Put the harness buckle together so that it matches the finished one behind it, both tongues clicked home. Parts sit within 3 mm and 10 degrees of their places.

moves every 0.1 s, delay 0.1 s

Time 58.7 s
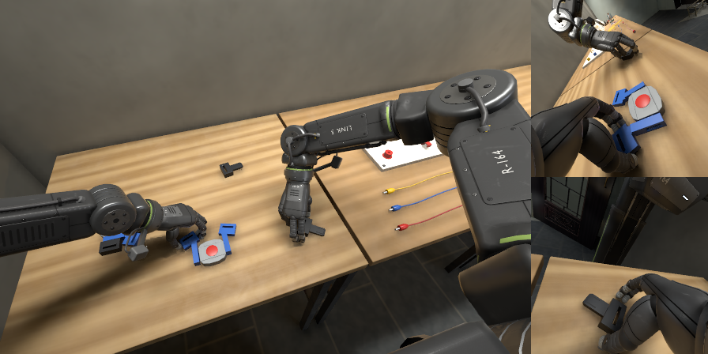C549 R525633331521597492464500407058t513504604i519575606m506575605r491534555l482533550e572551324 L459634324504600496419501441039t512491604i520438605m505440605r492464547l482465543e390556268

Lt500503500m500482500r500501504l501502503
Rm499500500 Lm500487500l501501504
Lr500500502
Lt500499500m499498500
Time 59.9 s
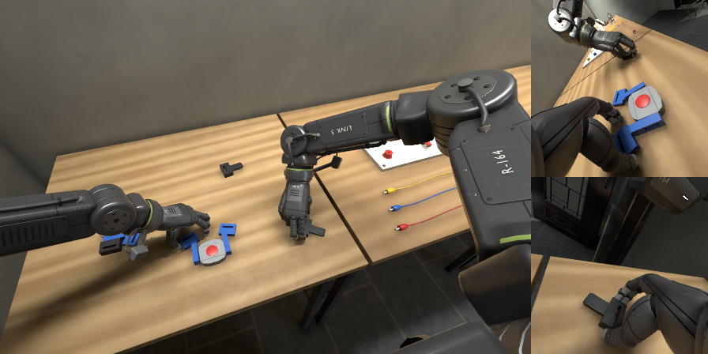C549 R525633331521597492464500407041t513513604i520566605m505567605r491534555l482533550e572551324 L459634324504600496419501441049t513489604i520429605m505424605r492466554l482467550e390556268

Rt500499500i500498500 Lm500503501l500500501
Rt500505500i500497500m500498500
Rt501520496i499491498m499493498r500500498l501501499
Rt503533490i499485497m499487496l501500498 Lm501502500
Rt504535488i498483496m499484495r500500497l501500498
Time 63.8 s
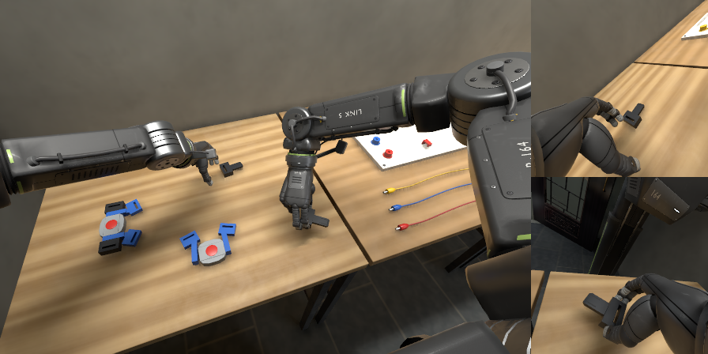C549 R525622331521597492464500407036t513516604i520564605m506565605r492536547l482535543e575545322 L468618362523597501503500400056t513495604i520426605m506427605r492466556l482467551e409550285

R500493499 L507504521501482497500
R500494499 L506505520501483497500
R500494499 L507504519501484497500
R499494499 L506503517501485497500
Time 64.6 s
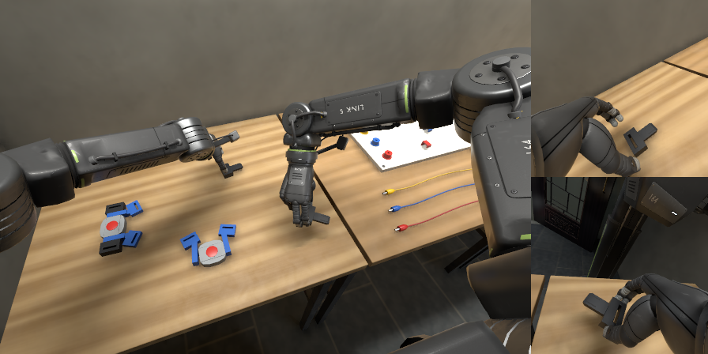C549 R525620331521597492464500407036t513516604i520564605m506565605r492536547l482535543e576544322 L472622375528596510536500407056t513495604i520426605m506427605r492466556l482467551e422557291

R500497499 L503501507501493499500
L502500504
hold
hold
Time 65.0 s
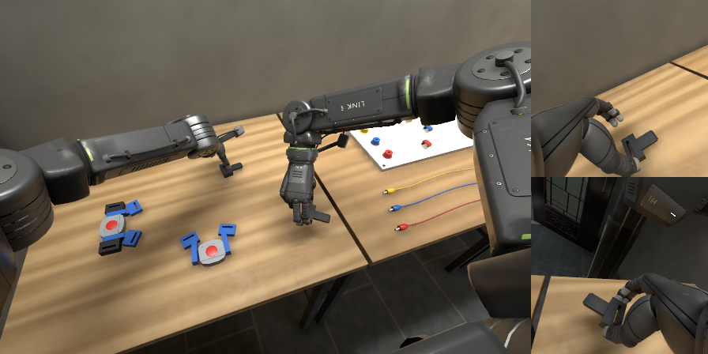C549 R525619331521597492464500407036t513516604i520564605m506565605r492536547l482535543e575542321 L474621378528595513543500409056t513495604i520426605m506427605r492466556l482467551e426558293

hold
hold
hold
L499499498
R499499498
hold
hold
R499499499
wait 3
L499501499
L499503499
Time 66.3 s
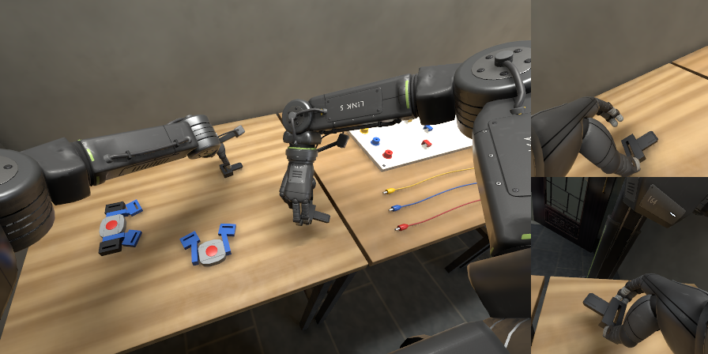C549 R525618331521597492464500407036t513516604i520564605m506565605r492536547l482535543e575542322 L473621378528595513543500410056t513495604i520426605m506427605r492466556l482467551e426558293

L499506499
L499508500500499500500
L499511500
L499512500
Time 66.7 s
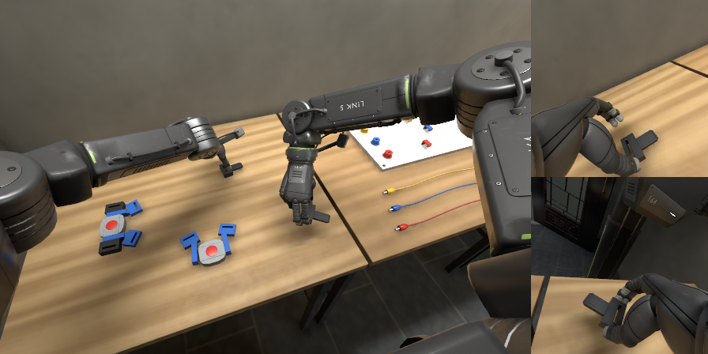C549 R525618331521597492464500407036t513516604i520564605m506565605r492536547l482535543e575542322 L473623378528595513543500410056t513495604i520426605m506427605r492466556l482467551e427559293

L499513499
L499513499
L499514499
L499514498
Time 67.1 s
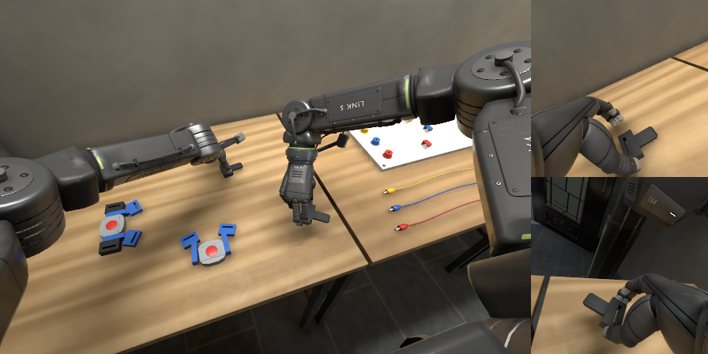C549 R525618331521597492464500407036t513516604i520564605m506565605r492536547l482535543e575542322 L473627378528595513543500410056t513495604i520426605m506427605r492466556l482467551e428562293

L499512499
L499511499
L500509499
L500507498
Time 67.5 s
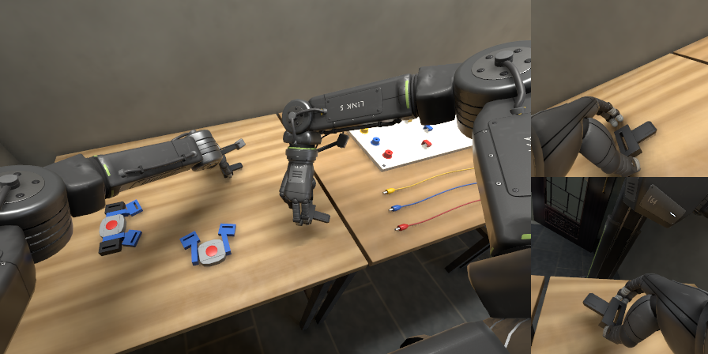C549 R525618331521597492464500407036t513516604i520564605m506565605r492536547l482535543e575542322 L473632378528595513544500410056t513495604i520426605m506427605r492466556l482467551e429565293

hold
hold
hold
L500500499t500497500i500503500m500503500
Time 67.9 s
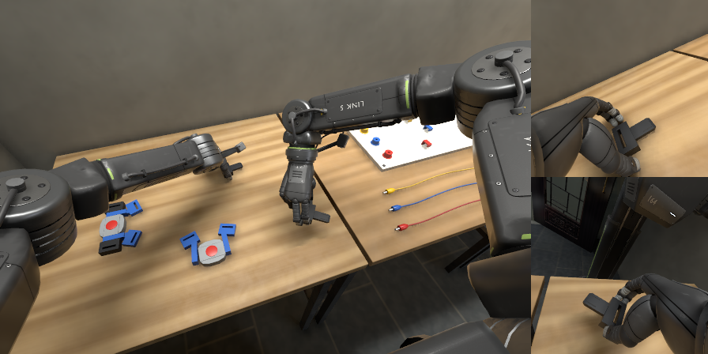C549 R525618331521597492464500407036t513516604i520564605m506565605r492536547l482535543e575542322 L473633378528595513544500410056t513495604i520426605m506427605r492466556l482467551e429566293

L500501499t500495500i500505500m500505500
Lt500495500i500505500e504499501
L501501499t500495500i500505500m499505500
Lt500495500i500505500m499505500
Lt500496500i500505500m499505500
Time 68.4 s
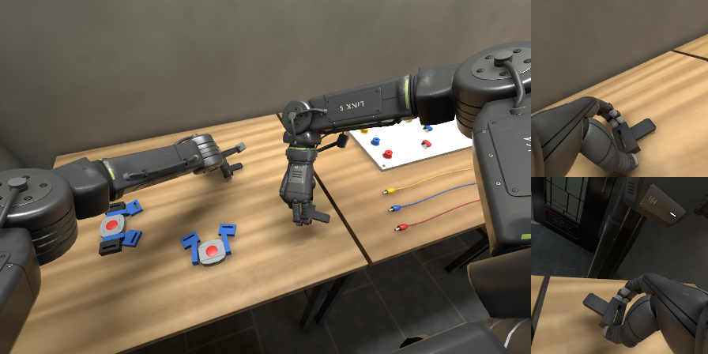C549 R525619331521597492464500407036t513516604i520564605m506565605r492536547l482535543e575542322 L473634379527595514544500410047t513490604i520432605m506429605r492466556l482467551e430566293

L500501498500499499500t500496500i500505500m500505500
Lt500501500i499500500m500505500
Rt505534487i499481495m498482495 Li500499500m500505500
Lm500505500
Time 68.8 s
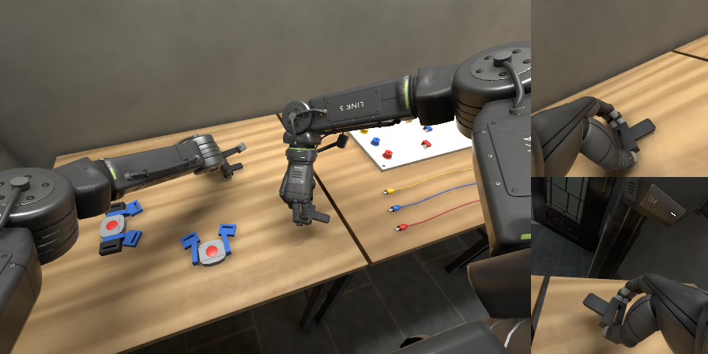C549 R525619331521597492464500407036t513516604i520564605m506565605r492536547l482535543e575542322 L473634379528595514544501410041t513488605i520435605m506433605r492466556l482467551e430566293

hold
Lm499505500
hold
Lt500499500i500501500m499500500
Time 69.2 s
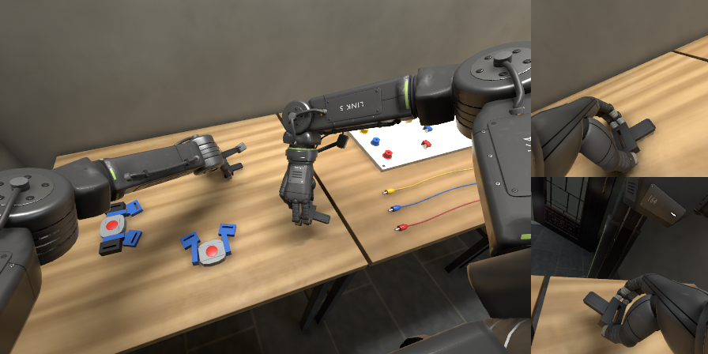C549 R525619331521597492464500407036t515516605i521564605m504564605r492536547l482535543e575542322 L473634379528595514544500410041t513489604i520434605m506436605r492466556l482467551e430566293

Lt501485498i499507499m500505499r500500499l500500498
Lt502472493i499514497m499512496r500500497
Rt502535487m500483495 Lt503465488i498518495m499517494l501500498
Lt503467489r500500498l501500498
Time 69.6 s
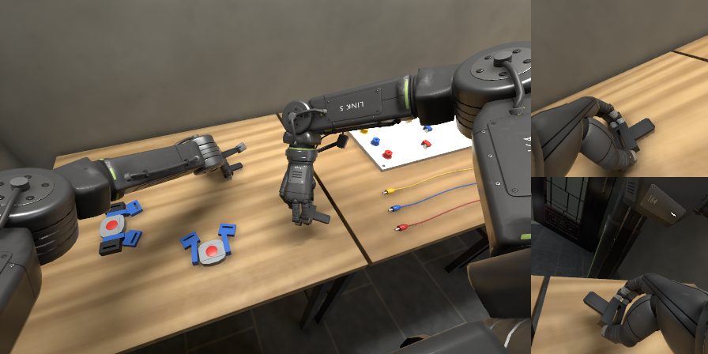C549 R525619331521597492464500407036t515516605i521564605m504564605r492536547l482535543e575542322 L473634379528595514544500410037t513486604i520436605m506436605r492466554l482467549e430566293

Lt503466488i498519495m499519494r500500498
L499500498r500500498l500500498
Lr500500498l500500498
R497500497500501501500 L499497498
R494500496500502502500t501535487m499483494 L499494498r500500498l500500498
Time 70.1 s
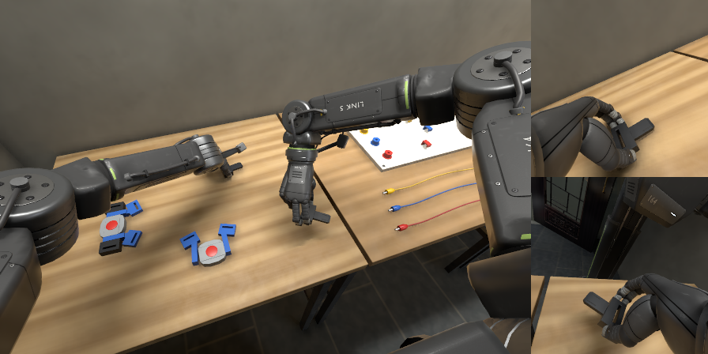C549 R525619331521597492464500407036t514516605i521564605m505564605r492536547l482535543e575542322 L473634379528595514544500410036t513485604i519437605m505437604r492466551l483467546e430566293

R491500495500504504500 L499489498
R489499495500505505500 L499485498t502473492i499515497m500514496r500500498l500499498
R487500494500506505500 L500482498t501475493i499513497m500513496r500499498
R485500494500507506500 L500481498
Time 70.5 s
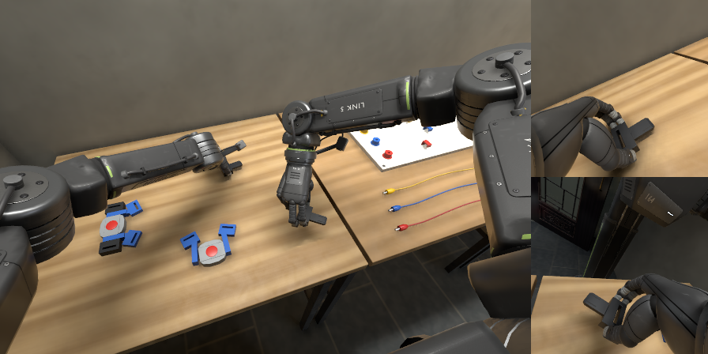C549 R522619330518598491461499408035t512516604i521564605m505564605r492536547l482535543e576543321 L473631378528595514544500410036t513485604i519437605m505437605r492466549l482467544e429564293

R483501493500507507500 L498481496l500499499
R482501493500508507500 L496481494500501500500
R481500492499508508500 L493483490r499499499
R479500491499509508500 L491486486500502500500e483486495
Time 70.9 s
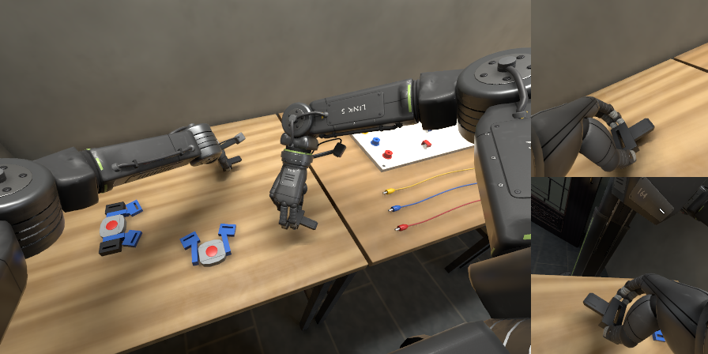C549 R517619329510599490454496411035t512516604i521564605m505564605r492536547l482535543e577544321 L473626378528595514544500410036t512486604i519437605m505437605r492465548l482465543e427561292

R478500491499510509500 L488489481500502500500
R477500490499511510500 L486492477t501473493i499514497m500514496r500499500
R476499492499512510500 L484494474499502500500
R476498493499513510500 L482495472499503500500t502470491i499516497m500516495
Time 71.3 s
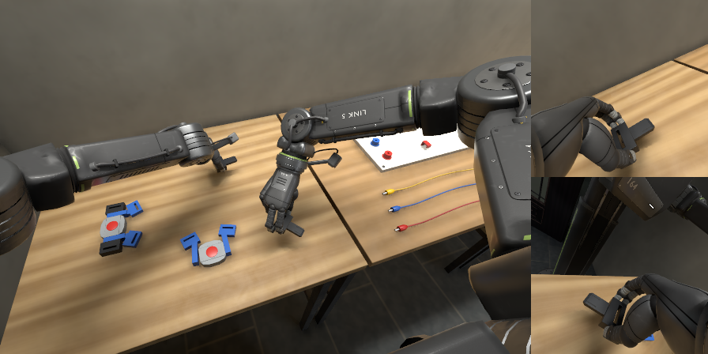C549 R510620326500599488446490416035t512516604i521564605m505564605r492536547l482535543e578546321 L470623373528595514542501409036t512486604i519437605m505437605r491464547l482465543e420558290

R476496493498514509500 L480496470t503466489i499517496m500517494
R476495493498514509500 L479496469500503499500t504465488i499518496m500518494
R475494493497515509500 L479496467500503499500m499518494
R475494494497515510500 L478497466500503499500
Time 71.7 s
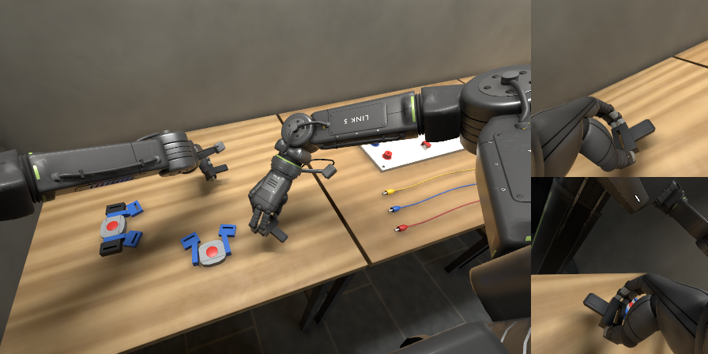C549 R502620324489599487436483425035t512516604i521564605m505564605r492536547l482535543e580549320 L464621365528595513540500408036t511486604i520438605m506437605r492464547l482465543e410556286

R475494495497516510500 L478497465499504500500e470493478
R476493495496517510500 L479498465
R478493496496518509500 L479497466499504500500
R479492497495518508500 L479497466
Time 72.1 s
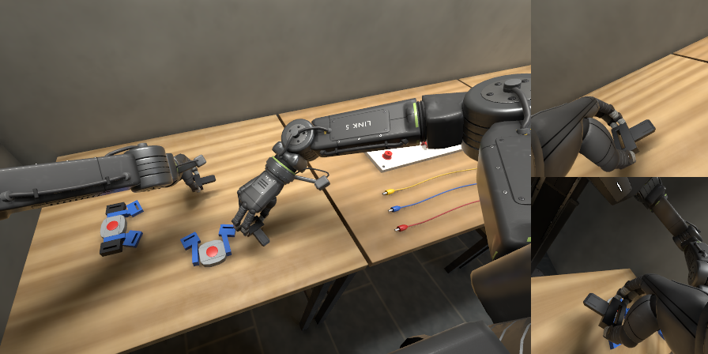C549 R494618323477596487426474438035t512516604i521564605m505564605r492536547l482535543e582551320 L458621354529595512537500407036t511486604i520438605m505437605r492464547l482465543e400554279

R480491498495519508500 L478497466500503500500
R479491499495519508500e504506499 L478498465500503500500e474495471
R481490501494519507500 L478498465499504500500t505464487
R482491502494519507500t505535487i497481495 L478498465
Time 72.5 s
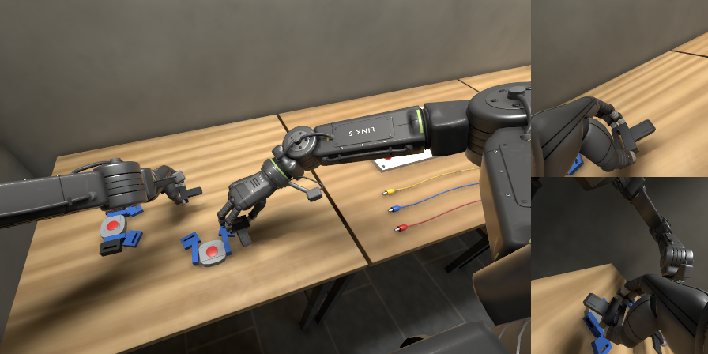C549 R487615323466593487418464455035t512516604i521564605m504564605r492536547l482535543e584553319 L451620344530595511534500406036t511486604i520438605m505437605r492464547l482465543e391553270

R485491504494520506500 L480498466499503500500
R487492504493521505500 L483499466499503500500
R489492505493521505500 L488501466
R490492505493521504500 L493502466
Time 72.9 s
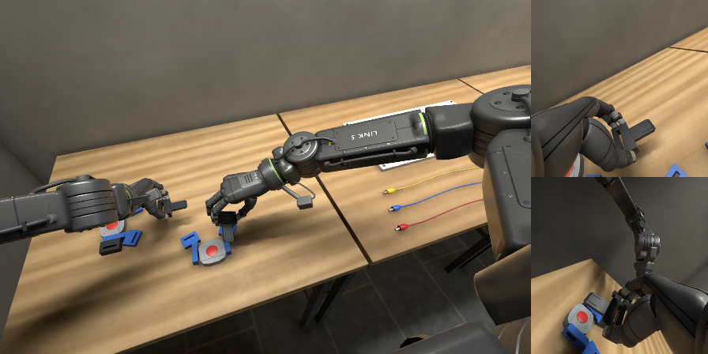C549 R481612324457590489413456476035t513516605i519564605m504564605r492536547l482535543e585553318 L444619333530595510531500405036t512486604i520438605m505437605r492464547l482465543e384551260

R491493505493521504500 L498504465500501500500e489503478
R493495506492521503500 L501506466t505468490i498516496m499516495
R496496506492521502500t502535487m501483494 L503507466t505471491i498514496m500515495
R499497506492521501500 L503507467t504474493i498513497m500513496
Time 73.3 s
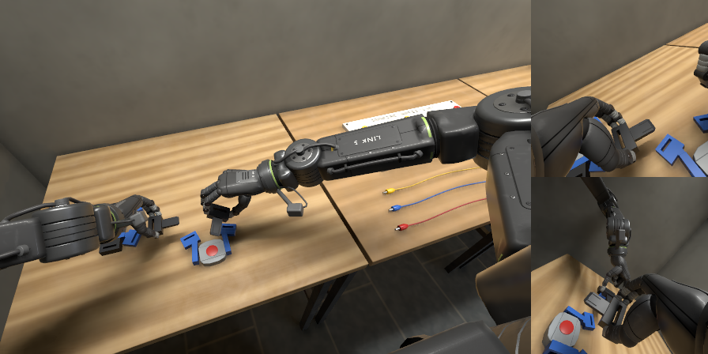C549 R478609326452587493412452500035t514516605i519564605m504564605r492536547l482535543e586554318 L443620323530595509530500404036t512486604i520437605m505437605r492464547l482465543e380552252

R501497506492521501500 L503507469
R502498506491521500500 L503508471t502474493
R503500506491521500500 L503509476
R499500497502496500500 L500499499
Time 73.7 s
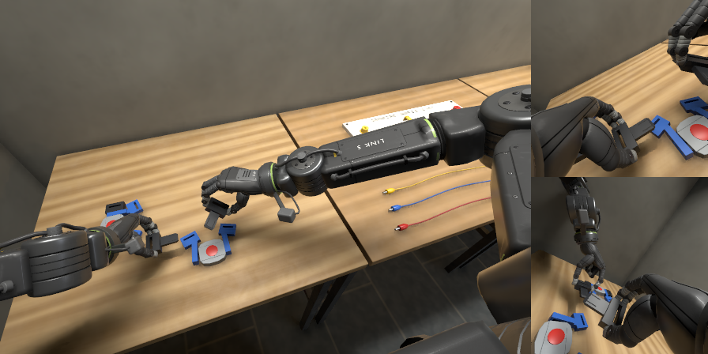C549 R478609329449586496416452525035t513516604i520564605m506564605r492536547l482535543e587552318 L443621315530595509529500404036t514486604i520437605m506437605r492464547l482465543e378555248

hold
R499499495
hold
hold
